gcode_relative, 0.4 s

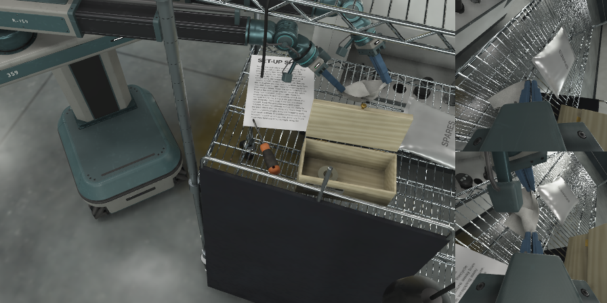R 634 640 880, 49 56 -67, 87 -23 44, 2. L 664 788 870, 65 28 -71, 75 -5 66, 2. Camera 1213 4 1812, -48 22 -85, 44 90 -1

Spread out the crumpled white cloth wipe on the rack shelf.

T1 G91 G1 X38.9 Y-4.4 Z13.6 A-11.3 B-14.9 C14.7 S5.2
T2 G91 G1 X-29.3 Y5.9 Z18.1 A-1.5 B-6.6 C16.7 S0.4
